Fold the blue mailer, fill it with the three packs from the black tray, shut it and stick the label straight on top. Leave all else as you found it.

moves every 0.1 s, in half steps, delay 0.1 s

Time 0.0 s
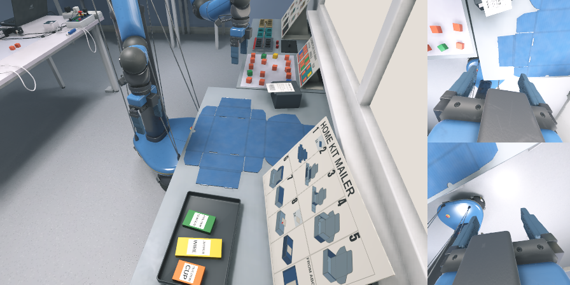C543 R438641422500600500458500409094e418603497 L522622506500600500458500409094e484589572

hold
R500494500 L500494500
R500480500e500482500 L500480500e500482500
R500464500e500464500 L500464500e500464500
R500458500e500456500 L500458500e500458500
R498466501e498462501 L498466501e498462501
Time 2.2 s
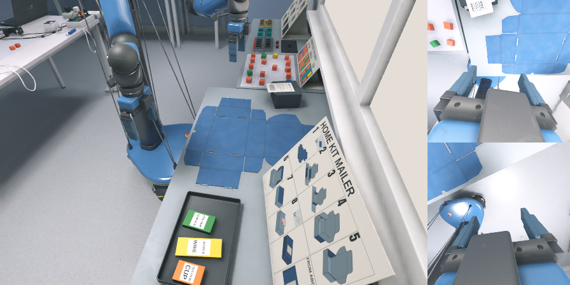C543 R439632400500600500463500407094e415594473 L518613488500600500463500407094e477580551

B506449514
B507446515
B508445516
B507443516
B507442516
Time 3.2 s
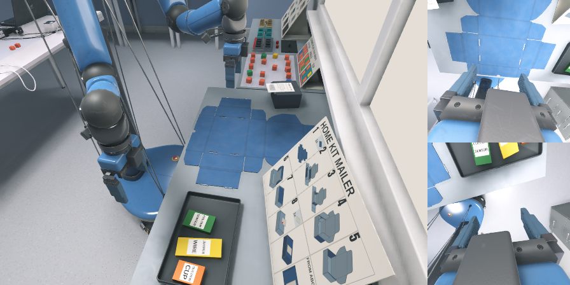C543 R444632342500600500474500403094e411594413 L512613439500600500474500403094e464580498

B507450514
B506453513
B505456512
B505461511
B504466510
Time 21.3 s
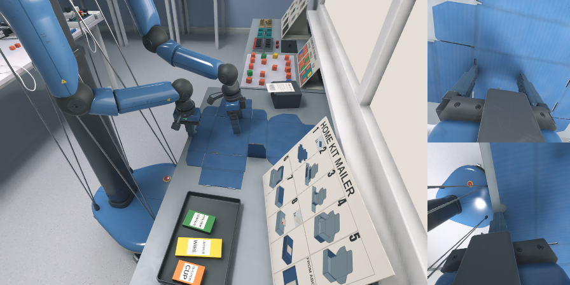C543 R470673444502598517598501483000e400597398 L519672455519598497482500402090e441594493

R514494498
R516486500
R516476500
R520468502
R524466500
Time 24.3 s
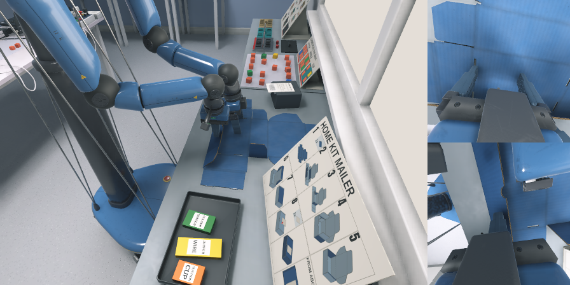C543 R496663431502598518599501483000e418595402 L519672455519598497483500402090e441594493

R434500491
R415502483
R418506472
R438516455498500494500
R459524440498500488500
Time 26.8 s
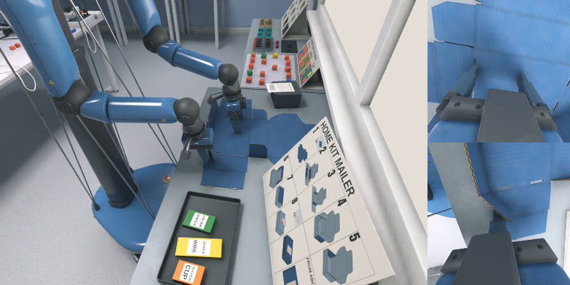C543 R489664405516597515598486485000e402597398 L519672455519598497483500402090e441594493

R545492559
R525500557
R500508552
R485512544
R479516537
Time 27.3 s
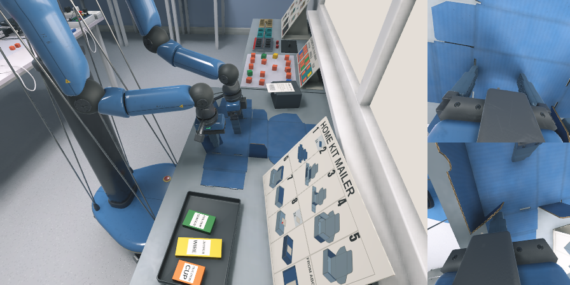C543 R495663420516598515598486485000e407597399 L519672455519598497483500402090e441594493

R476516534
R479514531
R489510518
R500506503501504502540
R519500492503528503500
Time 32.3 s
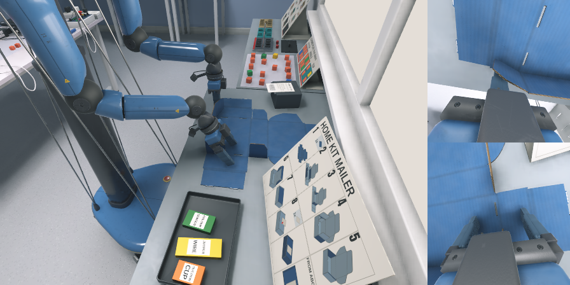C543 R510671412552585492485500401094e406597399 L500666484504600500484501401000e423597503

L547500431
L541502428
L518502438
L491502450
L473504462
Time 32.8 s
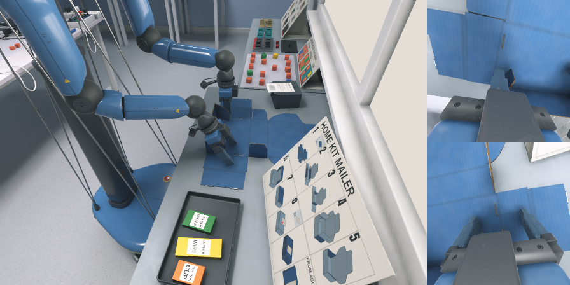C543 R510671412552585492485500401094e406597399 L507666467504600500484501401000e433596498

L469506473
L469506482
L471504485
L484504490
hold
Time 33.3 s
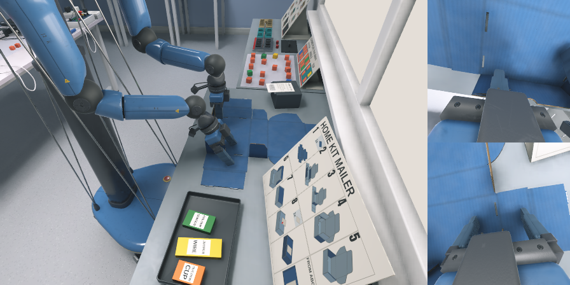C543 R510671412553585493486500401094e406597399 L498666461505600500484501401000e428597500

hold
L538510520499500498500
L578512542498498491500
L597510552498498488500
L595508556499500493500
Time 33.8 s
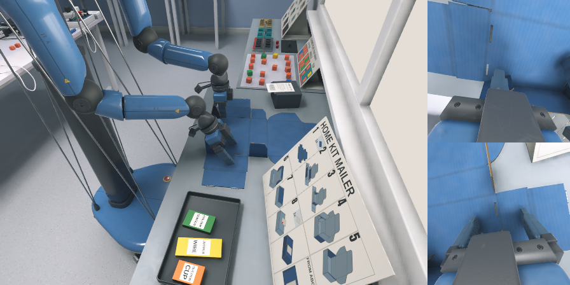C543 R510671412553585493486500401094e406597399 L506667465508600499485500401000e431597499

L592504558500500494500
L590502560499500493500
L590502560499500493500
L588506557500500494500
L574522547502500496500
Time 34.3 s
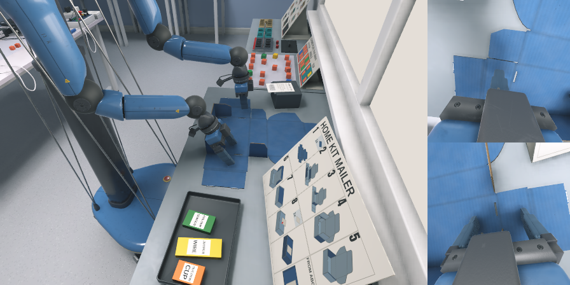C543 R510671412552585493486500401094e406597399 L532667482515599497485500401000e449593499

L557536533
L533532514500500497500
L514522498
L504514489
L503510482
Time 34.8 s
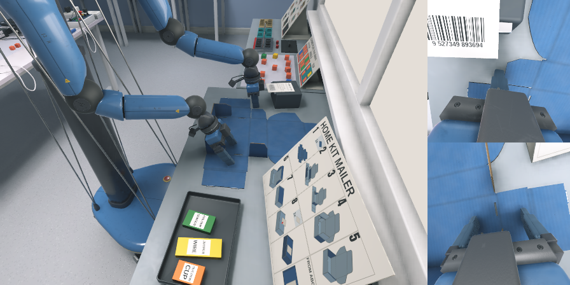C543 R510671412552585493486500401094e407597399 L541673488518598498485501401000e456590499

L504508483
L502504487
L502496487
L504488486
L503480482
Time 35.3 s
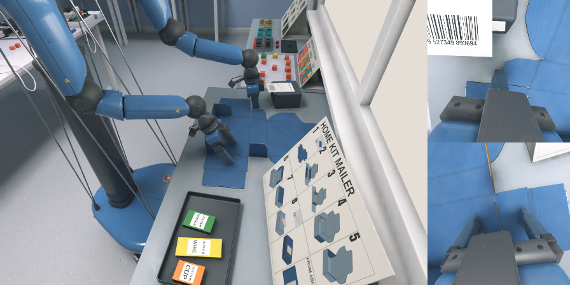C543 R510671412552585493486500401094e406597399 L541672487518598499485501401000e456590499

L499476477
L498470470497500503500
L497468463
L495468451
L493472443
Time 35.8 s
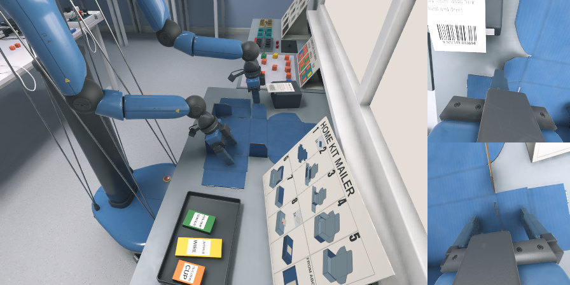C543 R510671412552585492486500401094e407597399 L540661482518598499485502401000e453591497

L493482433
L497492432
L497506434
L498522439
L499536446
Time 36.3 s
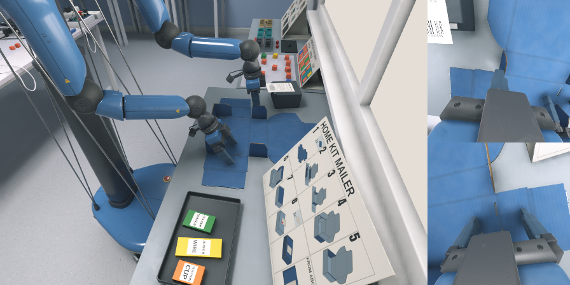C543 R510671412552585492486500401094e406597399 L537657465518598498485501401000e454590492

L498542454
L500544466
L502544475
L503540485
L503530492
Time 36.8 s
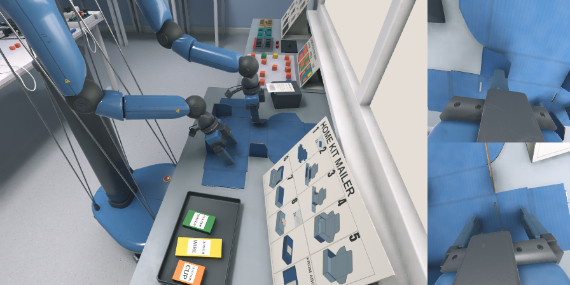C543 R510671412552585492486500401094e406597399 L536668455518598498485501401000e457588487

L505518496
L512508498
L538492499500500500500
L571478500500500497500
L583476508499500496500
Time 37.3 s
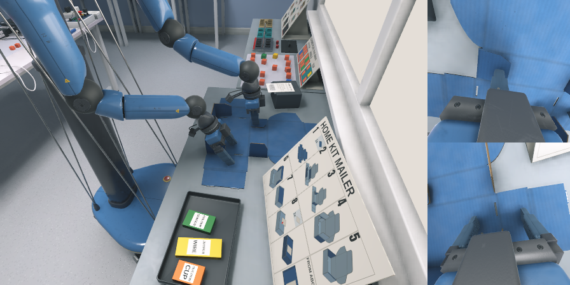C543 R510671412553585492485500401094e407597399 L540668454518598498485500401000e463585486

L576482522499500496500
L552498545
L531512561
L515514542
hold
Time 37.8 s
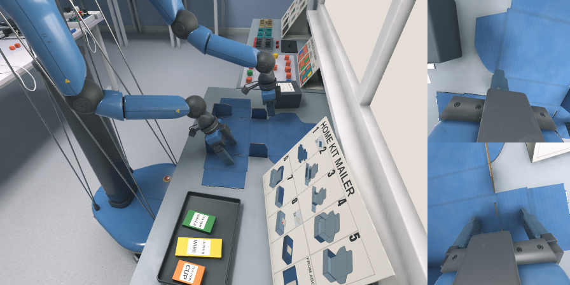C543 R510671412552585492485500401094e406597399 L554666465521598497485500401000e471581488

hold
hold
hold
L506506500
L508508501
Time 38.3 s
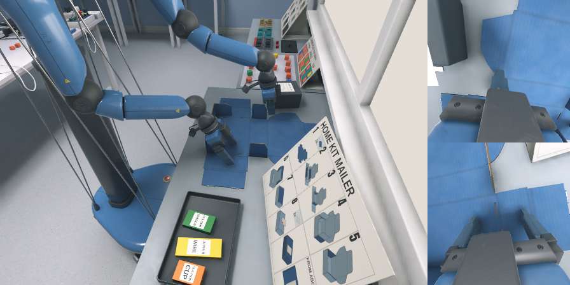C543 R510671412552585492485500401094e406597399 L554666465521598497485500401000e471581488

L512510498
hold
hold
hold
L487488500499500496500
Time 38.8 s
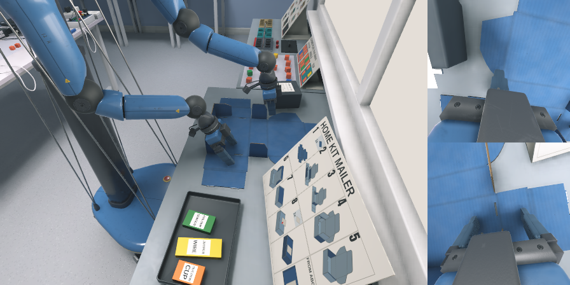C543 R511671412552585492485500401094e406597399 L555666465521598497485500401000e473580488

L470470502498500488500
L464466504498500486500
L466470503498500488500
L463478503498500488500
L457486505499500490500
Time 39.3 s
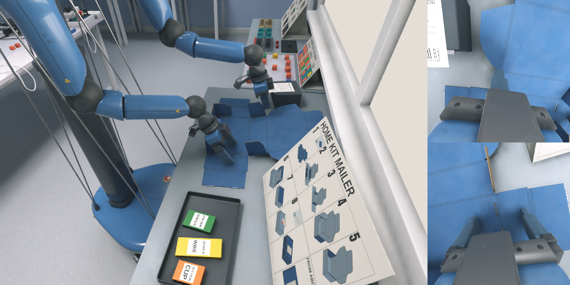C543 R511671412553585493486500401094e406597399 L547656465533594495485500401000e451591494

L453494506499500490500
L448500507499500490500
L447508509498500491500
L450514506497500490500
L453522506498500488500
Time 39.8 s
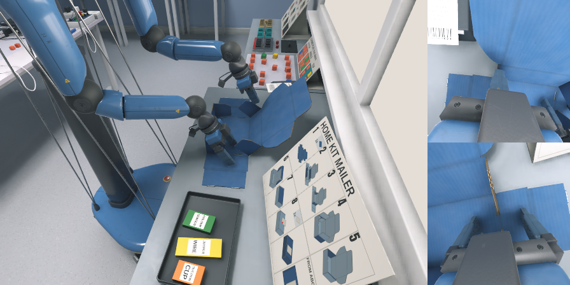C543 R511671412553585493486500401094e407597399 L534652467546588493485500401000e432596500

L457528505499500490500
L474526504499500496500
hold
hold
R503522495 L503516500
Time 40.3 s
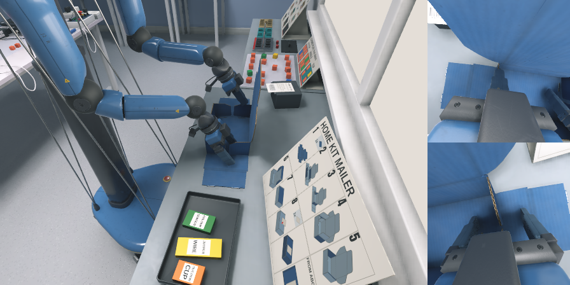C543 R511671412553585493486500401094e407597399 L526654468553584492485500401000e423597503

R503510495500504500460 L500518500
R502508496500504500460 L500518500501500502500
R502508496500502500460
hold
R502508499500500500460
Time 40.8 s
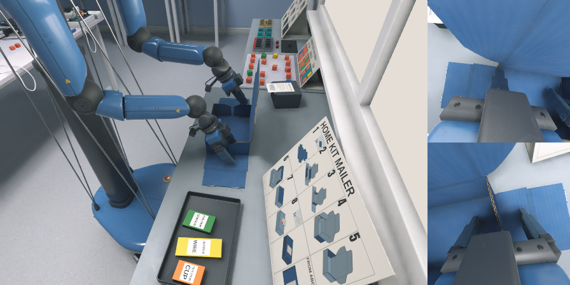C543 R511671412552585492485500401075e406597399 L526654468553584492485500401000e422597504

R503508500500500500460 L503516500
R503508500500500500460
R501508502500500500461
hold
hold
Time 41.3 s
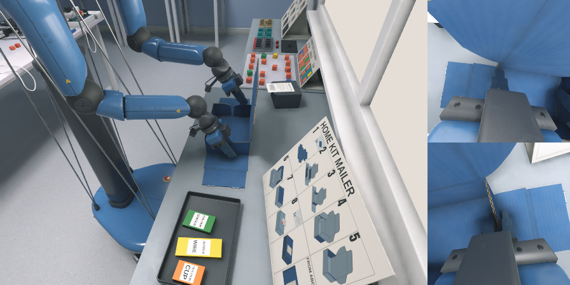C543 R511671412552585492485500401008e407597399 L526654468553584492485500401000e422597504

R500510497 L501512504501500504500
R499518496 L496494520502496514500
R499528496 L488478542502494524500
R499530496 L486482570504496523500
L481506592504498520500
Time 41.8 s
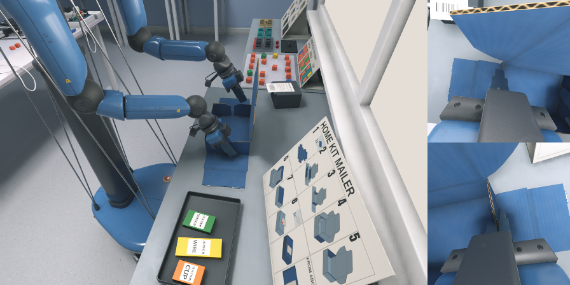C543 R511671412553585493486501401007e407597399 L524651475543590495487500401000e423597503

L480518603501498520500
L482520602501500520500
L487530598504500517500
L490544590503500513500
L497566571
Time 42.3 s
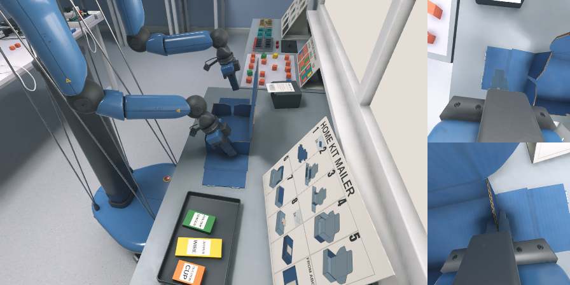C543 R511671412553585493486501401007e407597399 L518655500529596496488500401000e422597504

L506578550
L508552525
hold
hold
hold
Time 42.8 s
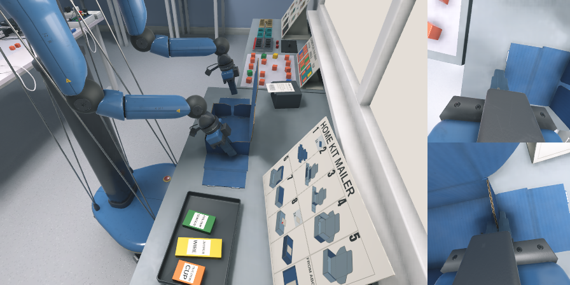C543 R511671412553585493486501401007e407597399 L518668512526596496488500401000e425597504

L504504499
L504504499501500502500
L509510498
L516520497501502502500
L516526497
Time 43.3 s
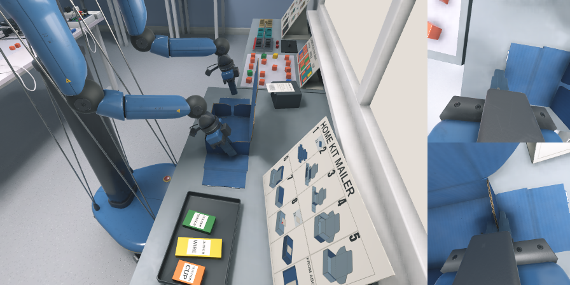C543 R511671412553585493486501401007e407597399 L518670512526597497488500401000e427597504

L509524495
L502516493
L501512486
L500512482
L500512482
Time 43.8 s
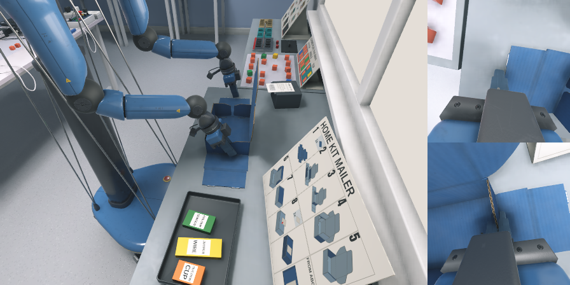C543 R511671412553585493486500401007e407597399 L520672511526597498487502401000e428597504

L500502482
L501488483
L500470482
L499460474
L498460467
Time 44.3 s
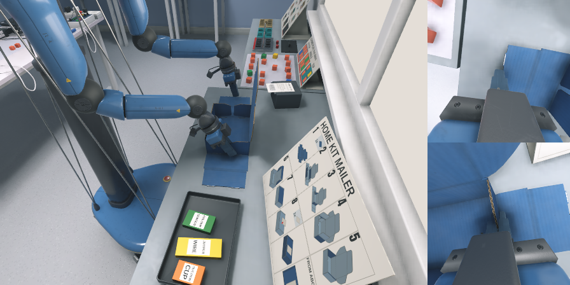C543 R511671412553585493486500401007e407597399 L519668509526597499487502401000e426597504

L497462460
L495468454
L495478451
L499496474487500503500
L507516520473500505500
